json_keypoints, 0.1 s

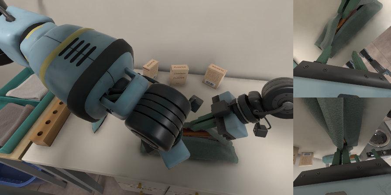R 439 -100 903, 3 65 -76, -100 0 -4, 5. L 360 -19 912, 23 -15 -96, -82 -56 -11, 64. Base. Head 9 49. Camera 202 12 1277, 65 10 -75, 15 -99 0
{"right": {"points": [435.5, -177.5, 994.2, 451.7, -99.9, 903.2, 427.1, -99.9, 902.2]}, "left": {"points": [333.0, -0.9, 1027.4, 325.6, -42.9, 907.6, 394.8, 4.5, 916.4]}, "base": [0.0, 0.0, 0.000], "head": [0.151, 0.849]}

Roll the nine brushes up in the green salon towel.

{"right": {"points": [439.6, -176.8, 996.0, 455.9, -99.1, 905.3, 432.6, -99.1, 904.1]}, "left": {"points": [332.2, -3.7, 1025.8, 324.4, -57.7, 909.8, 391.0, 3.3, 912.1]}, "base": [0.0, 0.1, 0.000], "head": [0.154, 0.849]}
